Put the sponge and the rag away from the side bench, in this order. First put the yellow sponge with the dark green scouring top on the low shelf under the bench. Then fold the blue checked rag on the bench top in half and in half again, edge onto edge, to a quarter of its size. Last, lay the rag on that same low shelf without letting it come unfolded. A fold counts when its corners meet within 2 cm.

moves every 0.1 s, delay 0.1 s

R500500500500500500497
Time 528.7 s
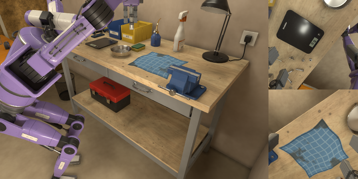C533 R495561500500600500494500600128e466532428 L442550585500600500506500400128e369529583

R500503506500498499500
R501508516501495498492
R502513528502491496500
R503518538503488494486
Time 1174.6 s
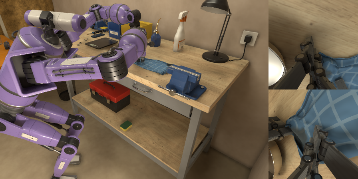C533 R506618516502583556505556417000e480572401 L506618543512599500597489479000e433562596

L500495502
L500492502
L500487504
L499483506
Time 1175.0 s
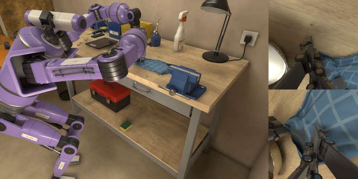C533 R506618516502583556505556417000e480572401 L506616544512599501597489478000e433561596

L498480507500504500500
L498479508499509499518
L499481507498513499500
L500485505498516499532
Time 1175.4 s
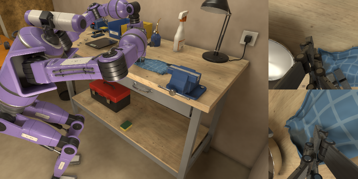C533 R506618516502583556505556417000e480572401 L506607547513599498594488470000e431560596

L500489503498517499500
L499491503499517499540
L499491503498518499540e494497502
L499491503498518499540
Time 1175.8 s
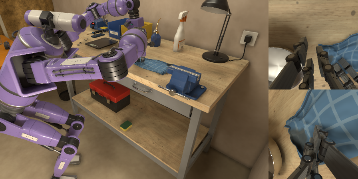C533 R506618516502583556505556417000e480572401 L505602549513599492583485446024e428560598

L499490503498518498523
L499491502498518498517
L499491502498518499500
L499491503498517499518
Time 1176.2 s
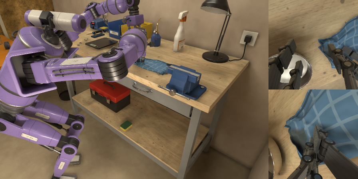C533 R506618516502583556505556417000e480572401 L505597550512598485564481426069e426560598

L500491503498517499500
L499491503498518499518
L499491502499518499500
L499491502499517499512
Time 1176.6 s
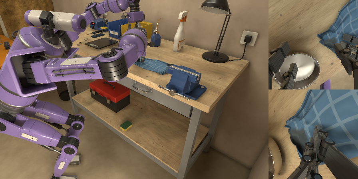C533 R506618516502583556505556417000e480572401 L504593551509597479541477412095e427560598

L500493502498514499500
L500495502498510499500
L500497501500505499500
hold
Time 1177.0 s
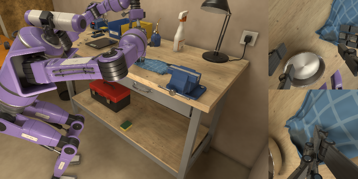C533 R506618516502583556505556417000e480572401 L504590552506597476523475406102e428560598

L500500499500500500500
hold
L500501500500499500489
L500502499501496500500
L500504498502492501469
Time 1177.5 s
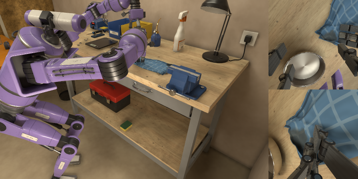C533 R506618516502583556505556417000e480572401 L504590552506597476523475406102e428560598

L501507497503488501500
L501509495504485501460e499496499
L501510495504484501460
L500509495504484500460
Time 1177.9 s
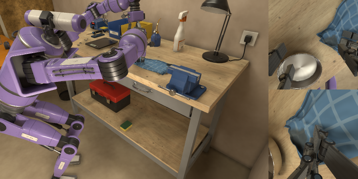C533 R506618516502583556505556417000e480572401 L505593551509598482540480410102e428560598

L500510496504484500500
L500509496504485501500
L501509496503485501460
L501510496502485501460
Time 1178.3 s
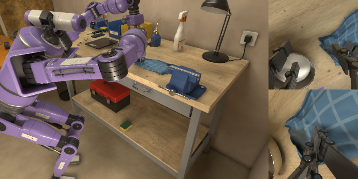C533 R506618516502583556505556417000e480572401 L505597549511599490561485422072e428559597

L499511497502485501460
L499512497502484501468
L499513497501483500500
L499513497500482500495
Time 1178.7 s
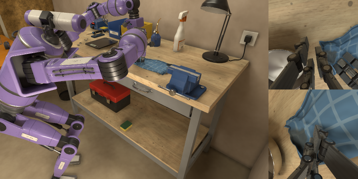C533 R506618516502583556505556417000e480572401 L504602547512599497578489438004e430560596

L498514498499482500500
L498515498499483500500e498500501
L498516499499485500500
L499515499499489500500
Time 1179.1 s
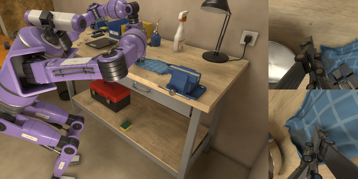C533 R506618516502583556505556417000e480572401 L504609546512599500592489462000e430560597

L499515499499494501500
L500513498
L502509497
L504506496
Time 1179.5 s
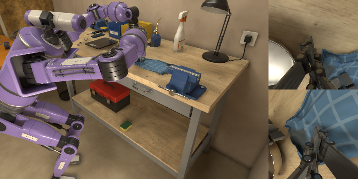C533 R506618516502583556505556417000e480572401 L504615545511599500595489472000e430562597

L506503495
L506501495
L504502497
L501503499
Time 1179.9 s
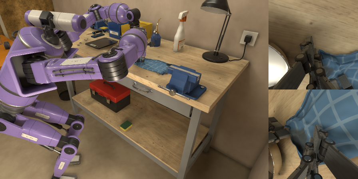C533 R506618516502583556505556417000e480572401 L506617543511599500595489472000e433562596

hold
hold
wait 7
L500501500
L500503500
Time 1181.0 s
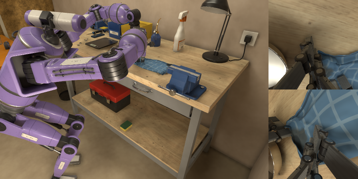C533 R506618516502583556505556417000e480572401 L506618543511599500595489472000e433562596

L500504500
L500504500
L500504500
hold
